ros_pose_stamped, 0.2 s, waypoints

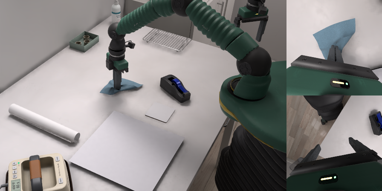R 381 3 222, 0 0 -100, 0 100 0, 110. L 480 536 13, -2 -1 -100, -98 -21 2, 2. Base. Camera -776 900 991, 73 -28 -62, -32 -94 5
right_pose: {position: {x: 0.3811, y: 0.0028, z: 0.2219}, orientation: {x: 0.000, y: -1.000, z: 0.001, w: 0.001}}
right_gripper: {position: 0.1100}
left_pose: {position: {x: 0.4801, y: 0.5359, z: 0.0135}, orientation: {x: 0.778, y: -0.628, z: -0.008, w: 0.009}}
left_gripper: {position: 0.0018}
base: {forward: 0.0000, left: 0.0000, turn_left: 0.000}

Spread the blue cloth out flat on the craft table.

right_pose: {position: {x: 0.3814, y: 0.0031, z: 0.2218}, orientation: {x: 0.000, y: -1.000, z: 0.001, w: 0.000}}
left_pose: {position: {x: 0.4741, y: 0.5342, z: 0.0222}, orientation: {x: 0.778, y: -0.627, z: 0.024, w: -0.024}}
left_gripper: {position: 0.0043}
base: {forward: 0.0000, left: 0.0001, turn_left: 0.000}
